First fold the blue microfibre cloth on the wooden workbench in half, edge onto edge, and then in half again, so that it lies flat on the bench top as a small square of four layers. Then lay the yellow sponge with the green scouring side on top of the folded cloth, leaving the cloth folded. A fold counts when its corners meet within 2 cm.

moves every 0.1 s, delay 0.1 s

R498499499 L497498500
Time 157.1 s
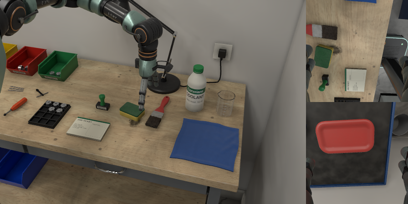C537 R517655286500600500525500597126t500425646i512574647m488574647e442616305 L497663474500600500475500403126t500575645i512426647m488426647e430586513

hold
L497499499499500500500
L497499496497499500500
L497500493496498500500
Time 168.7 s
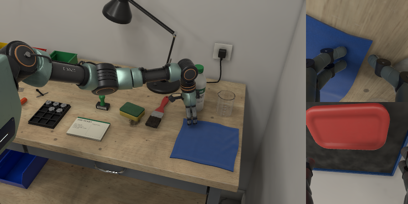C537 R517670286529593477527515595126t500425646i512574647m488574647e438662314 L542716504514599497493504600032t500525646i512477646m488476647e457654482

hold
Lt500499500
Li500498502
L497511500t500496500i500502502m500505500
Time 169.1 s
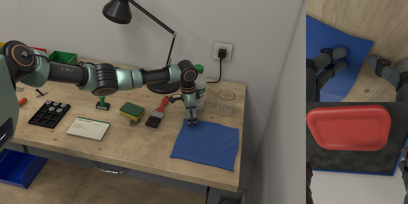C537 R516670285529593478527514595126t500425646i512574647m488574647e438662314 L542716504515599498493503600032t500526645i512477645m488476647e458654481

L497508499499499501500t500495500i500503501m500506500
L497506497499498501500i500498501
L497505497500497501500t500495500m500506500
L497504497500496500500t500495500m500506500
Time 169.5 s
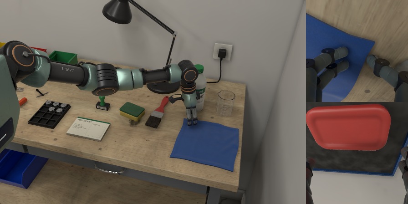C537 R517670286529593477527515595126t500425646i512574647m488574647e438662314 L542716503514599498491503600025t500522645i512479645m488482647e457654482

L497504495499496500500t500495500m500506499
L497503495498495500500t500495500m500506499
L497503494498495500500t500495500m500506500
L497502495499494500500t500495500m500505500
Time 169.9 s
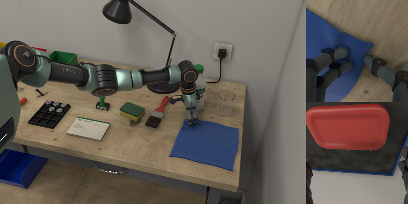C537 R517670286529593477527515595126t500425646i512574647m488574647e438662314 L541716502514599498485504599018t500518646i512479645m488487647e456655482

L497502495499492501500t500495500m500505500
L497502496498490501500t500495500m500506500
L498502496498490500500t500495500m500506499
L498502496498492500500t500495500m500506499
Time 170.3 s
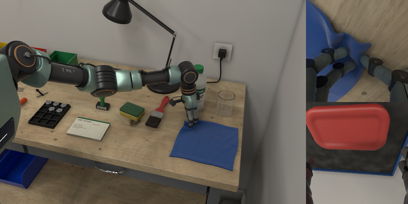C537 R517670286529593477527515595126t500425646i512574647m488574647e438662314 L541716501514599498474506597010t500513645i512478646m488492647e456656482

L498502497499495500500t500495500m500507499
Lt500495500
Lt500494500m500506499
Lm500502499
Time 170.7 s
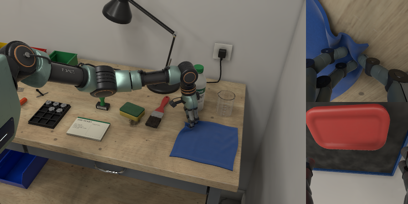C537 R517670286529593477527515595126t500425646i512574647m488574647e438662314 L541716500514599498469506595006t500509647i512477646m488494649e456656482

Lt500493497i500503500m500508497
Lt500482490i500513496m500518491
L498503498t500478487i500509501m500522489
Li500514497
Li500514497
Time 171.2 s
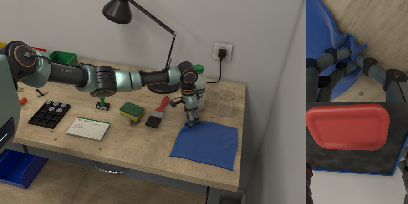C537 R517670286529593477527515595126t500425646i512574647m488574647e438662314 L541716500514599498469507595000t500506645i512484646m488494648e456656482

Lt500481489i500514496
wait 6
Lt500492496i500506498m500511495
L497501500t500482489i500514494m500520490
Lt500473482i500521490m500527485
hold
hold
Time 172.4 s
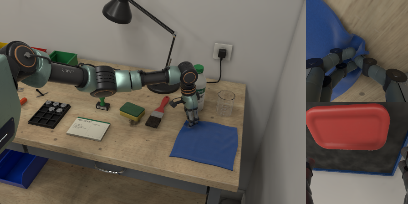C537 R517670286529593477527515595126t500425646i512574647m488574647e438663314 L541716500514599497469507595000t500505644i512490645m488494648e455656482

L497489496500504501500m500526485
L496476491500508502500
L495464486500512503500t500476484i500518491m500524486
L493461481501514504500t500481489i500513494m500520489
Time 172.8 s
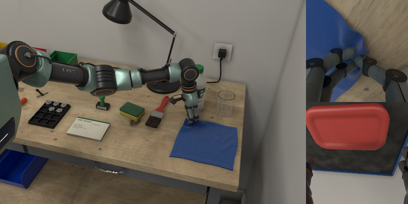C537 R517670286529593477527515595126t500425646i512574647m488574647e438663314 L540708497511599496478506597000t500505644i512490645m488494648e455655483

L492464475501516504500t500487493i500508497m500515493
L491471469500516503500t500484491i500511495m500517491
L489481464499516503500t500481489i500513494m500520490
L487491460499516504500t500478487i500515493m500522488
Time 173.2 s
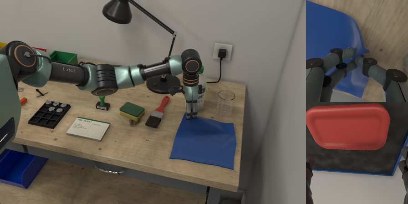C537 R517670286529593477527515595126t500425646i512574647m488574647e438663314 L537696485506600495501505600000t500505644i512490645m488494648e456655482

L487502460500516504500t500476485i500518492m500524487
L488510462500515504500i500517492m500523487
L489515468499513503500t500482490i500512495m500518491
L491515475499511502500t500488494i500507497m500513493
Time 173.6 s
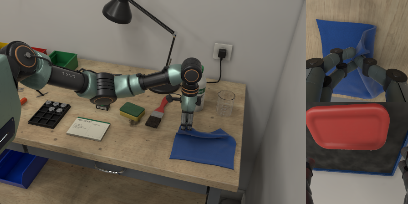C537 R517670286529593477527515595126t500425646i512574647m488574647e438663314 L532701468499600494524507597000t500505644i512490645m488495648e456662475

L495509486499507501500
hold
hold
hold
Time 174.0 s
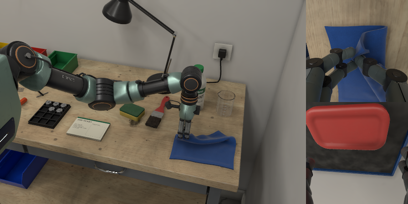C537 R517670286529593477527515595126t500425646i512574647m488574647e438663314 L532702466498600493528507596000t500505645i512490646m488494648e456663473

hold
hold
L499499499
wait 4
L497505493500498500500
L495511487500496501500
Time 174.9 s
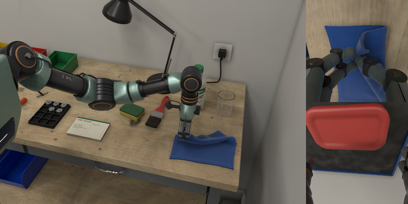C537 R517670286529593477527515595126t500425646i512574647m488574647e438663314 L532703465498600493527508596000t500505645i512490646m488494648e456664472

L493516484500495501500
L493516485500495500500
L493515488501495500500
L495512490501496500500
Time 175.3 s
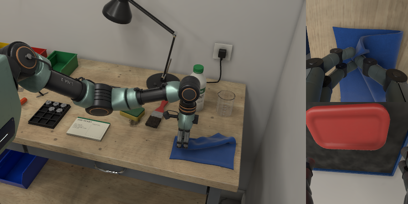C537 R517670286529593477527515595126t500425646i512574647m488574647e438663314 L530710459497600493520507598000t500505645i512490646m488494648e453668469

L496507493500498500500
hold
hold
hold
L496494497
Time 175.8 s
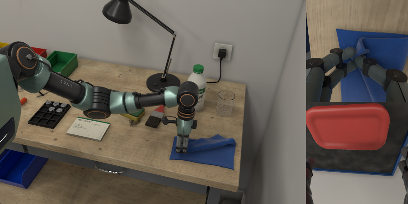C537 R517670286529593477527515595126t500425646i512574647m488574647e438663314 L529712458497600493518507598000t500505645i512490646m488494648e453669468

L493491494500499500500
L493496493
L496504494
L498504496
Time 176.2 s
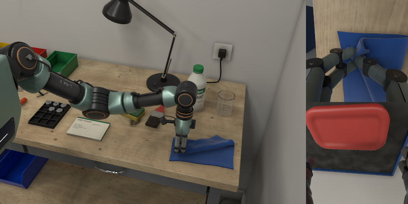C537 R517670286529593477527515595126t500425646i512574647m488574647e438663314 L527712455497600493517507598000t500505645i512490645m488494648e451670468

L499501498
hold
hold
hold
L498490503500499500500
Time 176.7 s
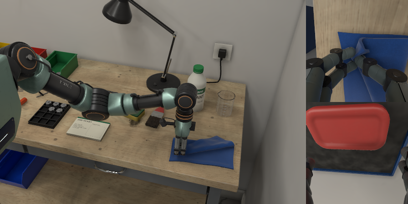C537 R517670286529593477527515595126t500425646i512574647m488574647e438663314 L527712455497600493517508598000t500505645i512490645m488494648e451670468

L498481507
L498475509500499500500
L498476506
L498485497500498500500
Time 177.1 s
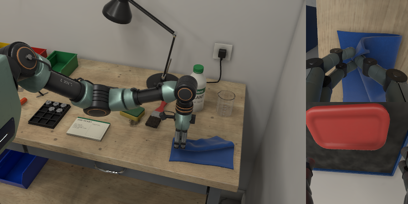C537 R517670286529593477527515595126t500425646i512574647m488574647e438663314 L527704458497600493516508598000t500505645i512490645m488494648e452668471

L497498489
L496511487500498500500
L497519489
L497521492500499500500
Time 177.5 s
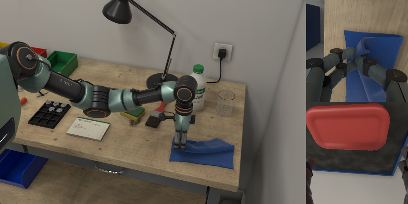C537 R517670286529593477527515595126t500425646i512574647m488574647e438663314 L527707454498600493513508599000t500505645i512490645m488494648e452670468

L498517495
L498510497
hold
hold
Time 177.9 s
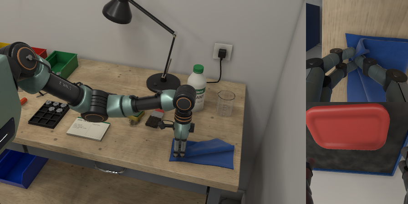C537 R517670286529593477527515595126t500425646i512574647m488574647e438663314 L526712452498600493513508599000t500505645i512490645m488494648e451672467

hold
Lt500491495i500506497m500511494
Lt500502498i500498499m500500497
Lt500515501i500489501m500487499
Lt500519501i500486501m500483499
Lt500518502i500488502m500483501
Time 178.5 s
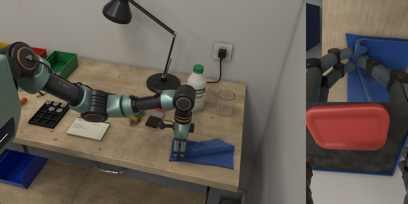C537 R517670286529593477527515595126t500425646i512574647m488574647e438663314 L526712452498600493513508599016t500517645i512482646m488485646e451672467

Lt500509501i500494501m500490501
Lt500503500m500496500
hold
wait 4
L499493499500500499500
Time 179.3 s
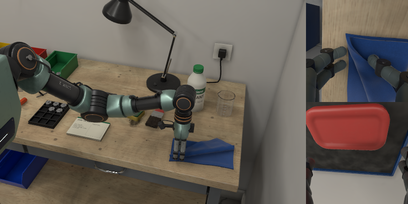C537 R517670286529593477527515595126t500425646i512574647m488574647e438663314 L526712452498600493513508599032t500525645i512476647m488476646e451672467

L498484497499500498500
L502473498499496496500
L509465504500489495500
L520468512502481496500
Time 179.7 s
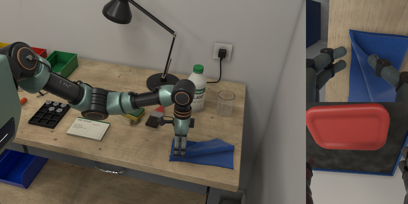C537 R517670286529593477527515595126t500425646i512574647m488574647e438663314 L529701453504600492503507600032t500525645i512476647m488476646e452669469

L529480520504475499500
L535491524504470500500
L536497526504468498500
L536500528504468496500
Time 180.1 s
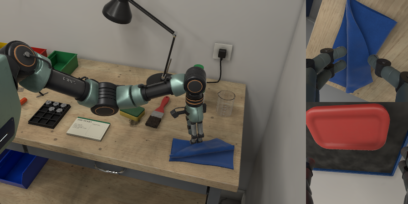C537 R517670286529593477527515595126t500425646i512574647m488574647e438663314 L542698463506600499466503594032t500525645i512476647m488476646e462662465

L535502528503469494500
L533502525502471492500
L530503521502473492500
L521503515501481494500
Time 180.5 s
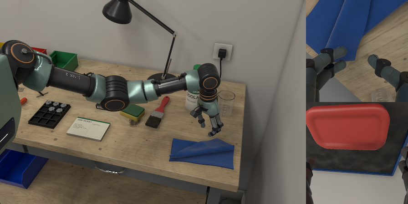C537 R517670286529593477527515595126t500425646i512574647m488574647e437663314 L557699474513599506431505572032t500525645i512476647m488476646e470653462

L509502506501491497500
hold
hold
L498498500
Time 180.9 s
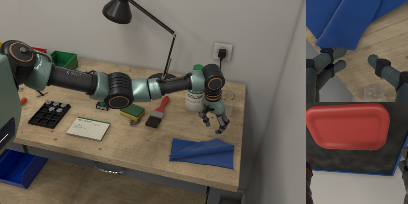C537 R517670286529593477527515595126t500425646i512574647m488574647e437663314 L559700475515599508426506567032t500525645i512476647m488476646e471651461

hold
hold
L503510499500501498500
L507521499500502496500
L508528499501503495500
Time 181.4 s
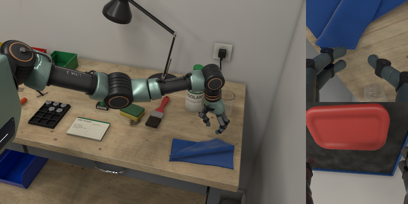C537 R517670286529593477527515595126t500425646i512574647m488574647e437663314 L561703476517598508426507567032t500525645i512476647m488476646e472651460

L508528500501503495500
L504525500501502496500
L501518500
L499509499
